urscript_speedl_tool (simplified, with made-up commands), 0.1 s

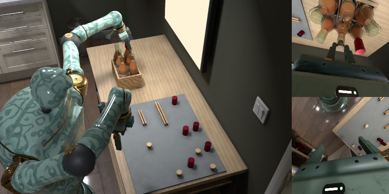R -103 980 794, 0 100 0, 23 0 97, 110. L -116 1077 1565, 33 94 9, -28 0 96, 26. Base. Camera 2161, -1 69 72, 100 1 0

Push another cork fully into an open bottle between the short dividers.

right: speedl(in_tool([0.000, 0.000, 0.000, 0.00, 0.00, 0.00]), a=5)
right: rq_move(0)
left: speedl(in_tool([0.010, -0.001, 0.024, 0.00, 0.00, 0.00]), a=5)
left: rq_move(255)
set_base([0.000, 0.000, 0.00])
